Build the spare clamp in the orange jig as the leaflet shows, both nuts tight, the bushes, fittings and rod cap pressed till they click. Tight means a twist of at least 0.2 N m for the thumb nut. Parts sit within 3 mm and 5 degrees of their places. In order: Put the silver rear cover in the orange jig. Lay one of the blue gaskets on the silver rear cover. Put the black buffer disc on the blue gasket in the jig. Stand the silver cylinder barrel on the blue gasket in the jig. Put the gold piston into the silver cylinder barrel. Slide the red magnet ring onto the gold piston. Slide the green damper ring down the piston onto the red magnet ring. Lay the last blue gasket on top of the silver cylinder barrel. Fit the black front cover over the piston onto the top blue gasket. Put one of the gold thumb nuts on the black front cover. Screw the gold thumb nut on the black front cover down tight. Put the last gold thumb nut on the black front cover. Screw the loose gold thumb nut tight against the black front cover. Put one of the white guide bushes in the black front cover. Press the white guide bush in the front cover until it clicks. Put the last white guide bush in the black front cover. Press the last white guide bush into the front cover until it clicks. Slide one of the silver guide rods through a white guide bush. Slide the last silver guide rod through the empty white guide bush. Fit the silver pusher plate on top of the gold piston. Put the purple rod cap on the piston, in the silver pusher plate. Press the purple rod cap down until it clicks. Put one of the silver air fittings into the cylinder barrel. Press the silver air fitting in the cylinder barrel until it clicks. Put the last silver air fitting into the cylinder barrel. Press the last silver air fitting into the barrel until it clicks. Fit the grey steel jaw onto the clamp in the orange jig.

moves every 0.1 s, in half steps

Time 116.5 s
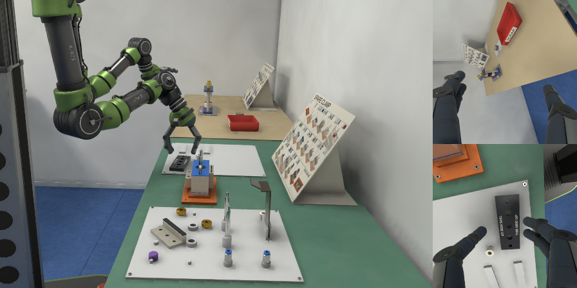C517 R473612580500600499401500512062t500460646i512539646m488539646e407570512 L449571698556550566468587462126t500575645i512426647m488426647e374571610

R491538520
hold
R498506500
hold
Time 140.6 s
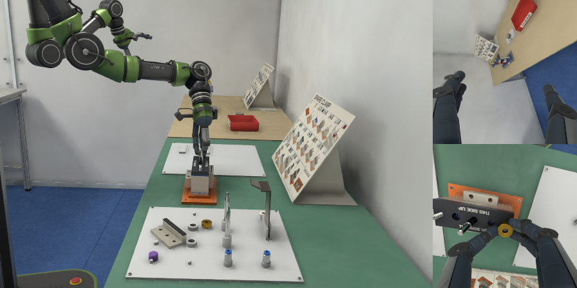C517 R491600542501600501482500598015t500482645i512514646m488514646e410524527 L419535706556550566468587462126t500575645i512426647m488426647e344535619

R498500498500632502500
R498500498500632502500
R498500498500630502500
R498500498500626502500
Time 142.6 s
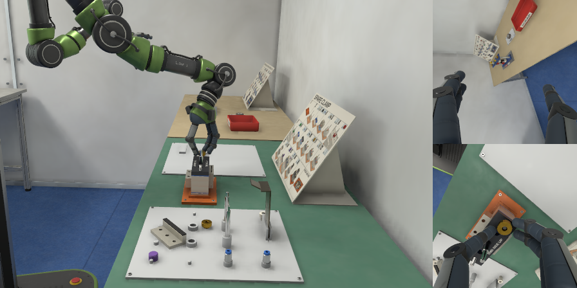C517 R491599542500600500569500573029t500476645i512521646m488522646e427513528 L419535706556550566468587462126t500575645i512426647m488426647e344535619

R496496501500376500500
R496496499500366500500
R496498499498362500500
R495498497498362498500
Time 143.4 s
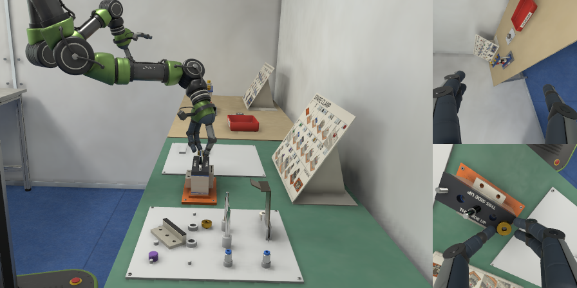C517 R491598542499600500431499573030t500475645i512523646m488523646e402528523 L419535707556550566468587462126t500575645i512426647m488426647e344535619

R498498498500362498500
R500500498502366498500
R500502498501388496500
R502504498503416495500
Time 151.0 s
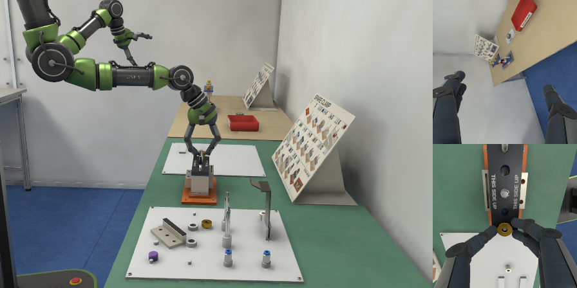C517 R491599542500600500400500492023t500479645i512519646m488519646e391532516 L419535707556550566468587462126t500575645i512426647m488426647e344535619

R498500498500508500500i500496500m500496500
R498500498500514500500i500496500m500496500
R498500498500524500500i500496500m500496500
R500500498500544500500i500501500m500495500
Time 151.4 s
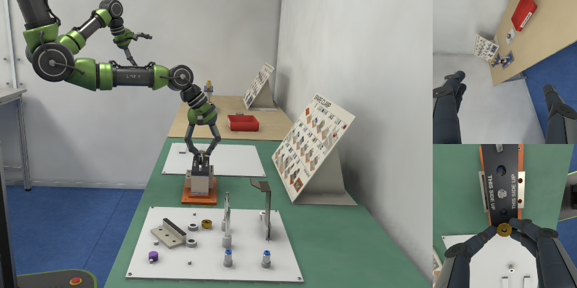C517 R491600542500600500400500499020t500478645i512515646m488515647e391532517 L419535707556550566468587462126t500575645i512426647m488426647e344535619

R500500498500566500500t500504499i500498499m500497499
R500500500500590500500t500512496i500492497m500492496
R500498500500610500500t500515495i500489496m500490495
R500498500500622500500
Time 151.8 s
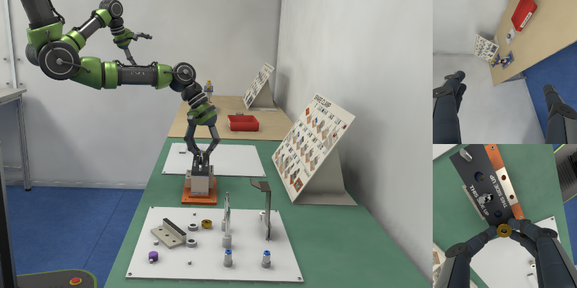C517 R491600542499600501409499541017t500479645i512513646m488513646e395531519 L419535707556550566468587462126t500575645i512426647m488426647e344535619

R500496500498626498500t500515495i500490496m500489496
R500496500498628498500t500517493i500488495m500488495
R500496500498628498500t500519492i500486494m500486494
R500496498498628500500
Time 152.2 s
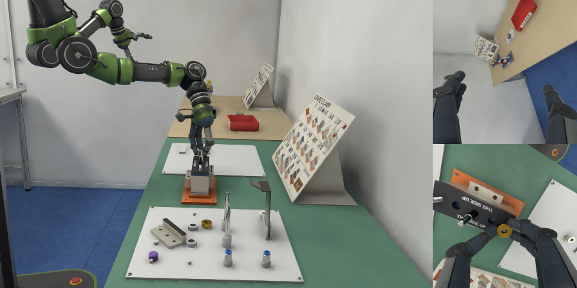C517 R491600542500600501458500591016t500480644i512513646m488513646e405527525 L419535706556550566468587462126t500575645i512426647m488426647e344535619

R500496498500628500500t500518493
R500496498500628502500
R500496498500630502500
R498496498500630502500
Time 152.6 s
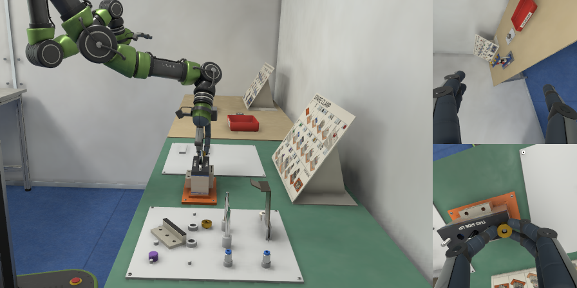C517 R491600542501600501527499596015t500481644i512513646m488513646e418519529 L419535707556550566468587462126t500575645i512426647m488426647e344535619

R498496498500626502500
R498496498500608502500
R498494498500584502500
R498494498500554502500
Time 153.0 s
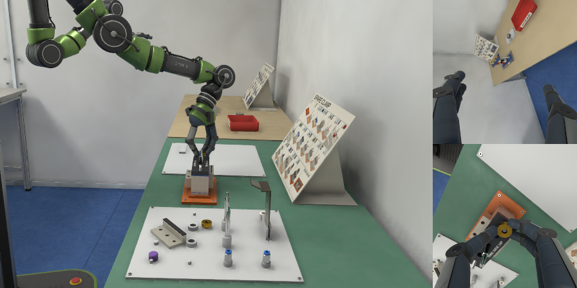C517 R491600542501600499578500562015t500481644i512513646m488513646e427512529 L419535707556550566468587462126t500575645i512426647m488426647e344535619

hold
hold
Rt500512496i500491497m500490496
Rt500511496
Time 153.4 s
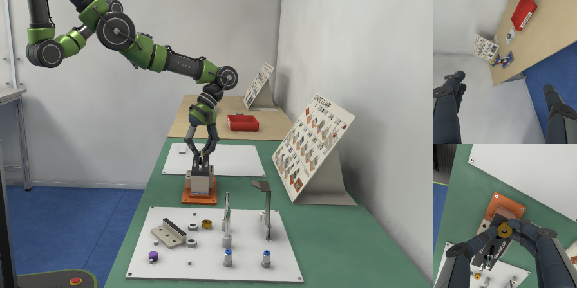C517 R491600542500600499585500552016t500481644i512513646m488513646e429511528 L419535707556550566468587462126t500575645i512426647m488426647e344535619

hold
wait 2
R496494499
hold
hold
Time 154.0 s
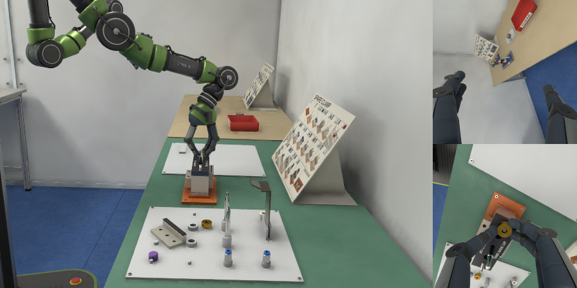C517 R491600542500600500585500552016t500480644i512514646m488514646e429511528 L419535707556550566468587462126t500575645i512426647m488426647e344535619

Rt500513496i500489496m500489496
Rt500515495i500488495m500487495
Rt500517493i500486494m500485494
hold
Rt500508497i500493497m500492497
R497494496500498500500t500499500i500500501m500499500
R497494496500490500500t500498500i500502500m500501500
R497492496500480500500t500497500i500503500m500503500
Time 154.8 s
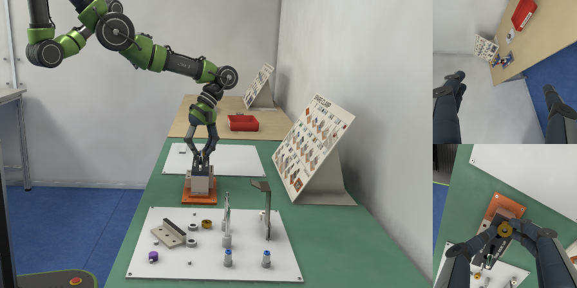C517 R491600542500600500585500553019t500479645i512516647m488515647e429512528 L419535707556550566468587462126t500575645i512426647m488426647e344535619

R498490498500468500500t500497500i500503499m500504499
R498488498500458500500t500496500i500503499
R498492498500438500500t500499500
R498494498500412500500t500501500i500504500m500504500
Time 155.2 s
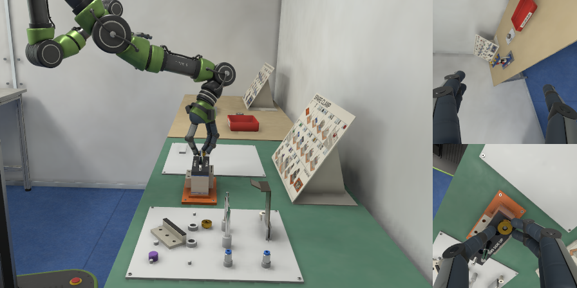C517 R491598542500600500571500570026t500476645i512519646m488519646e426514528 L419535706556550566468587462126t500575645i512426647m488426647e344535619

R496496501500388500500t500501501m500504501
R496498499500376500500t500500501i500503501
R496498499498370498500
R495498497498368498500t500499500m500501500
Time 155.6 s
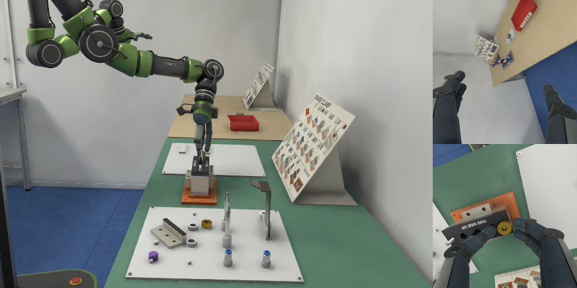C517 R491598542500600501514499599029t500476645i512522647m488522647e415521528 L419535707556550566468587462126t500575645i512426647m488426647e344535619

R495498497498368498500i500501500
R497498496498368498500
R497498496500368498500
R498498498500368498500
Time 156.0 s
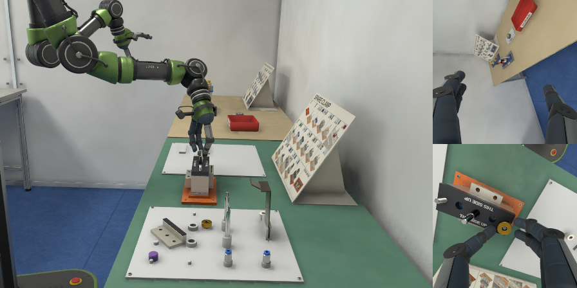C517 R491598542499600500444500583030t500476645i512523647m488523647e402528524 L419535707556550566468587462126t500575645i512426647m488426647e344535619

R498498498500368498500
R498498498500368498500
R500500498502380498500
R502502498502404498500
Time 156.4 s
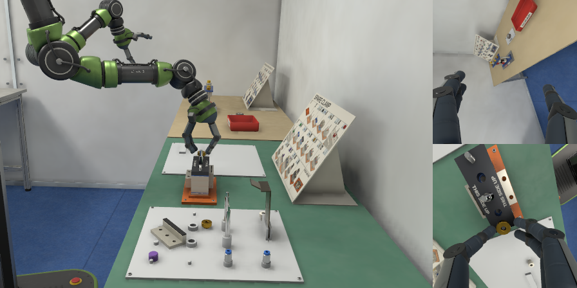C517 R490598542499600499403499524030t500476645i512523647m488523647e393532518 L419535707556550566468587462126t500575645i512426647m488426647e344535619

R502504498502432498500
R500508498502456498500
R500506498502474498500
hold
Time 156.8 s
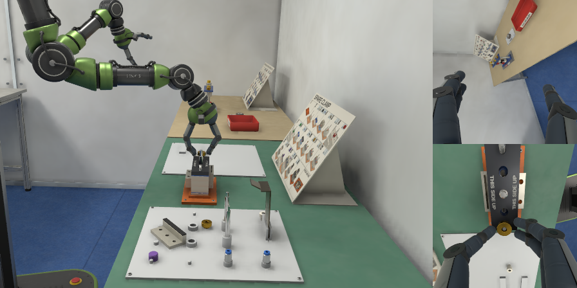C517 R491599542500600500400500492030t500476645i512523647m488523647e391532516 L419535707556550566468587462126t500575645i512426647m488426647e344535619

hold
hold
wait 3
R498500500
R498502500
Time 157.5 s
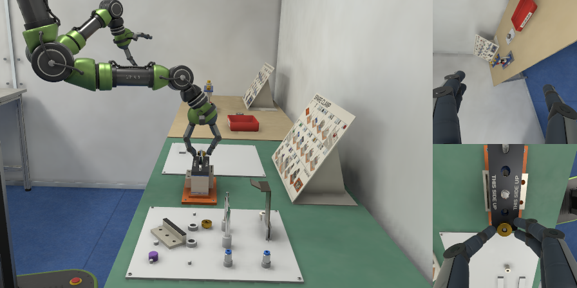C517 R491599542500600500400500490030t500476645i512523647m488523647e391532516 L419535707556550566468587462126t500575645i512426647m488426647e344535619

hold
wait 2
Rt500504500i500496500m500496500
R500498500500502500500i500495500m500495500
R498498500500504500500t500504500i500495500m500495500
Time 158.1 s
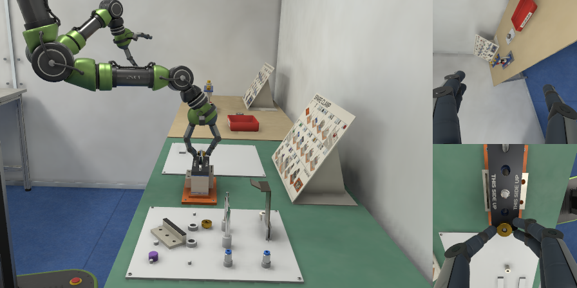C517 R491600542500600500400500490025t500478645i512521647m488521647e391532516 L419535707556550566468587462126t500575645i512426647m488426647e344535619

Rt500505500i500495500m500495500
R498498498500506500500t500499500i500495500m500495500
R498500498500508500500t500499500i500495500m500495500
R498500498500514500500i500499500m500495500
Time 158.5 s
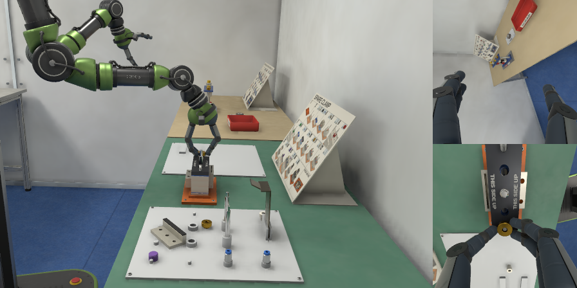C517 R491600542500600500400500494020t500478646i512516647m488515647e391532516 L419535707556550566468587462126t500575645i512426647m488426647e344535619

R498500498500524500500t500501500i500499500m500499500
R500500498500544500500t500510497i500494498m500495498
R500500498500566500500t500517493i500487495m500489495
R500500500500590500500t500516494i500488495
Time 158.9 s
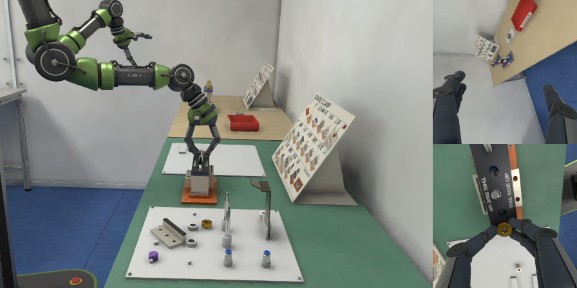C517 R491600542500600500401500514017t500480645i512515647m488514647e392532518 L419535707556550566468587462126t500575645i512426647m488426647e344535619

R498498500500610500500m500488495
R498498498500622498500t500516494i500488495
R498498498498626498500t500518493i500487495m500487495
R498498498498628500500t500520492i500485494m500485494
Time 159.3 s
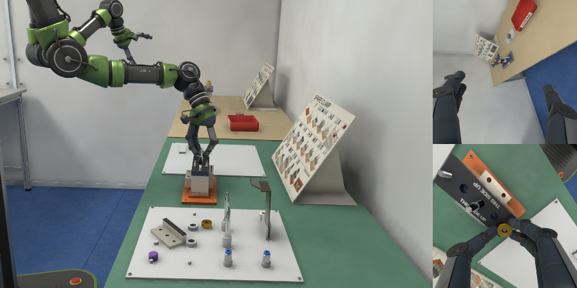C517 R491600542500600501429499570016t500481645i512514646m488513646e399529522 L419535706556550566468587462126t500575645i512426647m488426647e344535619

R498496500498628500500m500484493
R498496498498628500500t500520491
R498496498498628500500
R498496498498628500500
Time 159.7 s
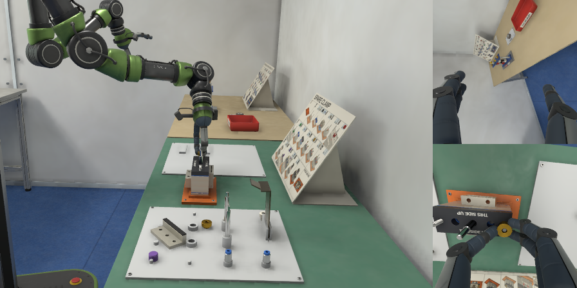C517 R491600542501600501483499599015t500481645i512514646m488513646e411523527 L419535706556550566468587462126t500575645i512426647m488426647e344535619

R498496498500628502500
R498496498500628502500
R498496498500624502500
R498496498498608502500
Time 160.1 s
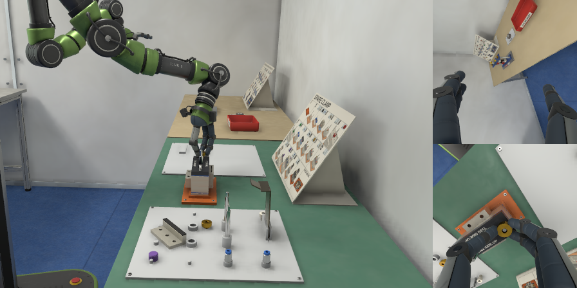C517 R491600542501600500559499581015t500481644i512514646m488513646e424515529 L419535706556550566468587462126t500575645i512426647m488426647e344535619

R496496499498584502500
R496496499500554502500
hold
hold
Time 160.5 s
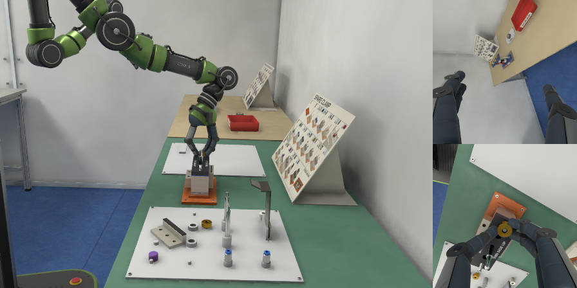C517 R491600542500600500585500553015t500481644i512514646m488513646e429511528 L419535706556550566468587462126t500575645i512426647m488426647e344535619

R496496501500502500500
hold
hold
R496498499500498500500t500510497i500492497m500492497
R496498499500494500500t500501500i500499500m500499500
